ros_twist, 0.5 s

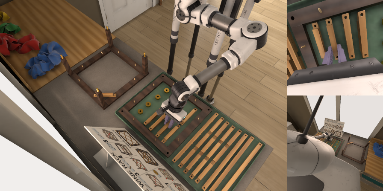R 668 278 21, 26 1 -97, 0 -100 -1, 15. Base. Camera 1024 527 934, -35 -41 -84, -72 70 -4

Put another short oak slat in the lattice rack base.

twist: {linear: {x: 0.001, y: 0.004, z: 0.097}, angular: {x: 0.00, y: 0.00, z: 0.00}}
gripper: {position: 0.000}
cmd_vel: {linear: {x: 0.000, y: 0.000}, angular: {z: 0.000}}
